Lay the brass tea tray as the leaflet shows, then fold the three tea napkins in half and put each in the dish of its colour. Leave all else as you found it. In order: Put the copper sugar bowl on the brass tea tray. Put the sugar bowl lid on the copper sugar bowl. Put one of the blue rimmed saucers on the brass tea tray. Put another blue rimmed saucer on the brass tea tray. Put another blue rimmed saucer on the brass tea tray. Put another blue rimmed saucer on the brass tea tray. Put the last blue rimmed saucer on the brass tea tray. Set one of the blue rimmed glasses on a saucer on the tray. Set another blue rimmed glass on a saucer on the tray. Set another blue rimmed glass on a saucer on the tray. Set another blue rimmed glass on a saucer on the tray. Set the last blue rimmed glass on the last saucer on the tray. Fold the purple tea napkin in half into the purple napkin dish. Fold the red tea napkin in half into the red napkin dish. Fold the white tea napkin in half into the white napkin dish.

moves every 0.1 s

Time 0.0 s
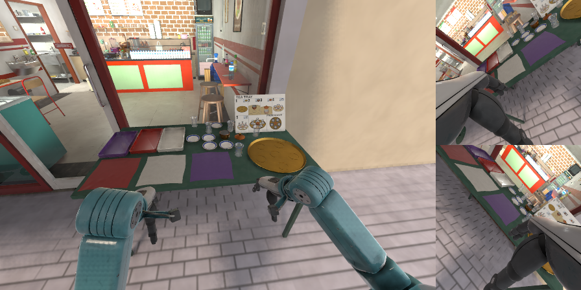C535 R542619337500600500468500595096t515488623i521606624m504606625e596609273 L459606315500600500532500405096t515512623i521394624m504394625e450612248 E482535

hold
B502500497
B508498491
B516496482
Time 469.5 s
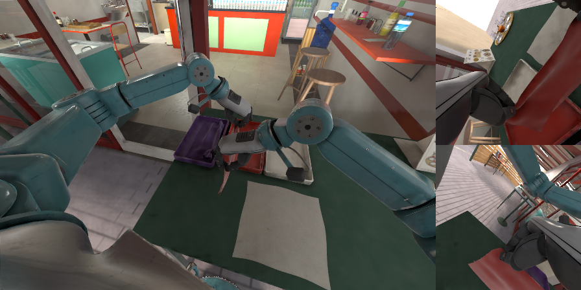C546 R509588318482598506405481527000t516543622i516558625m504553624e594567267 L520588364508594533403500523000t513455621i517443625m504446622e428556331 E528546

R503500530503504505500i504478490 L502500527511500497500
R502500530503504505500t503525487 L502500528511500498500
R503500530503504505500 L503500529511500498500
R503500530503505506500m500492496 L503501530511501497500
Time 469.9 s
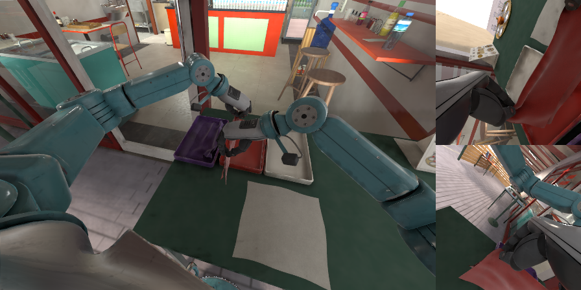C546 R510588331475596511409473531000t517544622i518558626m505553624e590568269 L521588377511588547403500523000t513455621i517443625m504446622e429557332 E528546

R503500530504505506500 L502502530511501497500
R503501530504505505500 L501502530511500497500e504500501
R502501530504505505500 L502501529511500497500
R502502529504505504500m501492496 L502501529510500497500
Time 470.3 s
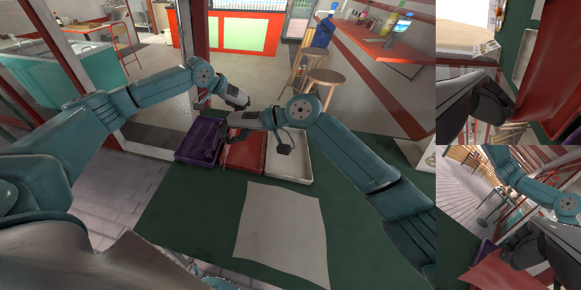C546 R511589344469593517414464536000t517544622i518558626m504552624e585569271 L521589389515579559403500524000t514455621i517443625m504446623e431558332 E528546

R501502528504505504500e491495506 L501502528510500498500
R501501526504505504500e494491507 L501502526509500498500
R501501524504504504500e494490506 L502502524508500498500
R500501521504504503500e493491506 L502502522507500498500
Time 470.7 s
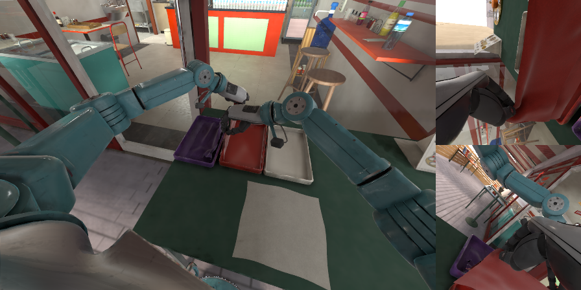C546 R511589355465590524418458539000t517544622i518558626m504552624e581566273 L522589400517571568403500524000t514455621i517443625m504446623e434559332 E528546

R500501518503504503500e493492505 L501502519507500498500
R500501515502503502500e493494504 L501503516506500498500
R500501513502503502500e493496504 L501502514505500499500
R500502510502502501500e494497503 L501502511504500499500
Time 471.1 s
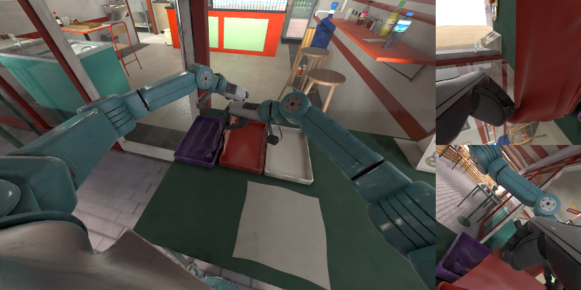C546 R511590362463589528422454542000t517544622i518558626m504552624e578563275 L522590407518565573403500524000t514455621i517443625m504446623e437561333 E528546

R499500508502502501500e496497502 L501501509503500499500
R499500504e498498502
hold
hold
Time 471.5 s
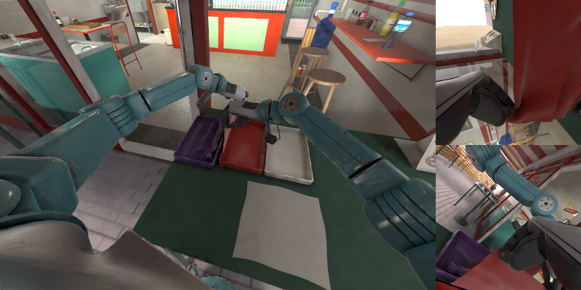C546 R511590364463588530422453542000t517544622i518558626m504552624e577562276 L522590408519564574403500524000t514455621i517443625m504446623e438561333 E528546

hold
hold
hold
hold
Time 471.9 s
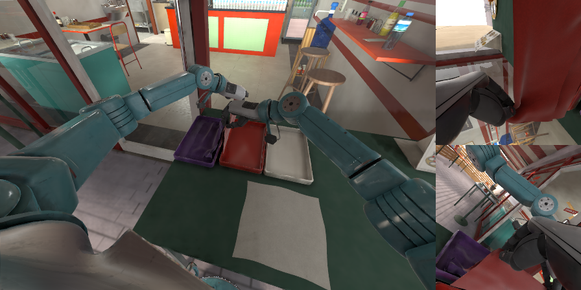C546 R511590364463588530422453542000t517544622i518558626m504552624e577562276 L522590409519564575403500524000t514455621i517443625m504446623e438561333 E528546

hold
hold
R501503499 L502504500
R503508498500499500500e502501499 L503508500
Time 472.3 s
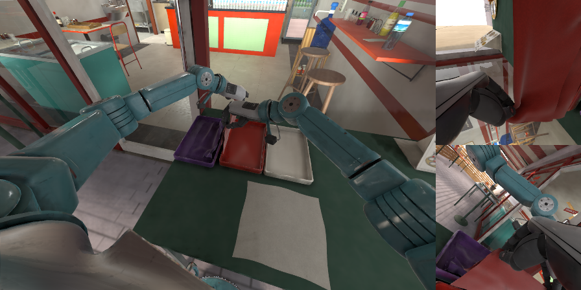C546 R511591363463588530422453542000t517544622i518558626m504552624e577563276 L523591408519564575403500524000t514455621i517443625m504446623e438561333 E528546

R504512498e503501499 L505513500
R506513498500499500500e504501499 L506514499
R507515497e504502498 L508516498
R508516497499499500500e504502498 L509516498
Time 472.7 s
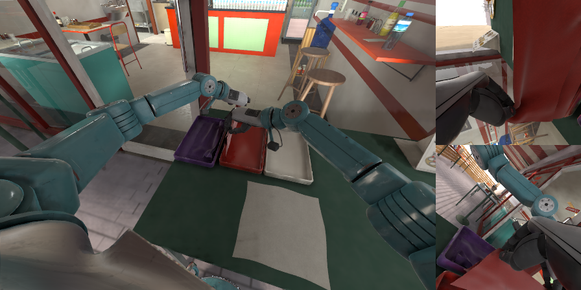C546 R514597363463588530422453541000t517544622i518558626m504552624e578564275 L526597408519564574403500524000t514455621i517443625m504446623e440564332 E528546

R508517497500498500500e504503498 L509517498
R510517497e505503498 L510517498
R510516496501499499500e506504497 L510516498500500499500
R510515495501499498500e505506496 L511515497
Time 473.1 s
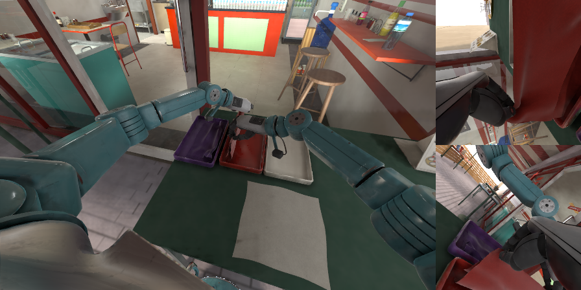C546 R518603362463588530421453539000t517544622i518558626m504552624e580565274 L530604407519564574403501524000t514455621i517443625m504446623e444567332 E528546

R510515496501498497500e504507497 L511516497500500499500
R511516497501498497500e503507497 L511515498
R510516496501499497500 L511516498500500499500
R510515496501499497500 L511515497
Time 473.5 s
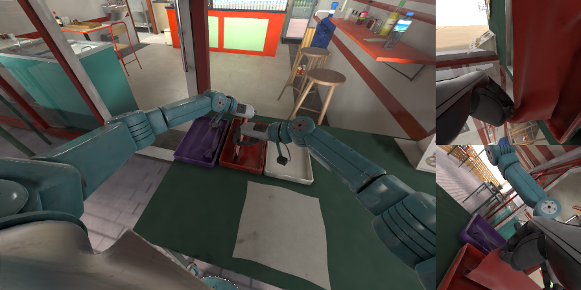C546 R523609360466589531418456537000t517544622i518558626m504552624e582567273 L534610406520564574403502524000t514455621i517443625m504446623e448570331 E528546

R510515496502499496500 L511515497500500499500
R510516496502499496500 L511515498
R511516496502499496500 L512515497
R511515496502499496500 L512515497500500499500
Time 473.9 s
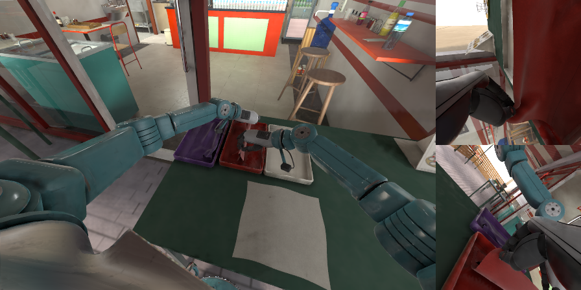C546 R527616359471590533415460534000t517544622i518558626m504552624e583570271 L539616404520564574403502524000t514455621i517443625m504446623e453572330 E528546

R511514496503499495500 L511515497
R511514496503499495500 L512514498500500499500
R512514496503499495500 L512514498
R512514496503499495500 L513514497501500499500
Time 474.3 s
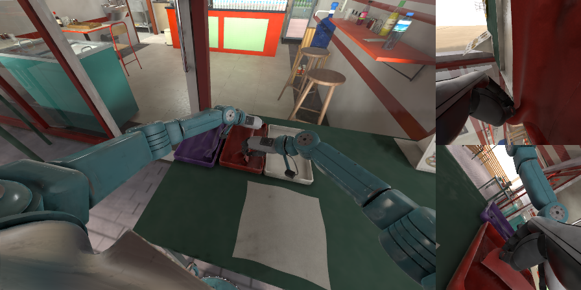C546 R532622358476590537412464531000t517544622i518558626m504552624e585572269 L544622403521564574403504525000t514455621i517443625m504446623e459575328 E528546

R512513496503500494500 L513513496
R512513496504500494500 L513513496502500499500
R511511496504500495500 L512511497
R509510496503500495500 L510510497501500499500
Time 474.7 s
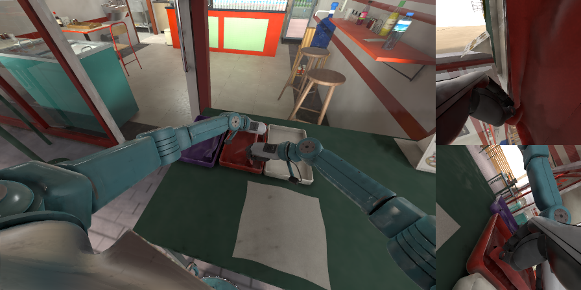C546 R538627357483589542409469529000t517544622i518558626m504552624e589574266 L549627402522562575403504525000t514455621i517443625m504446623e465578325 E528546

R507507497502500496500 L508507498501500499500
R506505497501500497500 L506506498
R504503499 L503504499
hold
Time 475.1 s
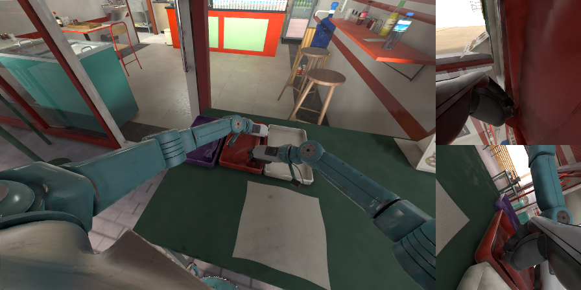C546 R540629356487589543408472529000t517544622i518558626m504552624e590575265 L551629401522562576403505525000t514455621i517443625m504446623e469579324 E528546

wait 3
Rt501522489i501479491m500493496 Lt505480490i503521491m500504498
Rt500510496i502488496m500499499 Lt503492497i503513495m500500501
Rt498496501i502498499m500505501 Lt502506502i503503499m500496502
Rt498491502i502501500m501507501 Lt502511503i504498500m500495502
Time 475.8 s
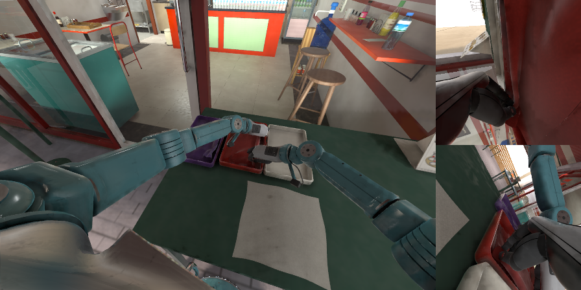C546 R540629356486589543408472529000t518543622i521558626m504554625e590575265 L551629401522562576403505525000t515456622i519443625m504444624e469579324 E528546

Rt497490502m500506500 Lt501512503i503497500m500495502
Ri501503500m500504500 Lt500510502m500497501
R500499500t499494501i500505500m500505500 Lt500506501i501495501m500496501
Rm500503500 L501499500i500497500m500497500
